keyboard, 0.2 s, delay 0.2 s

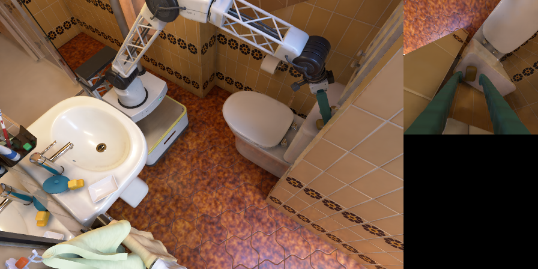R 531 885 558, 50 87 -2, 5 0 100, 74. Camera 952, -3 88 48, 100 3 0

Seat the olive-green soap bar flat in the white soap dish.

> d4 f8 s1
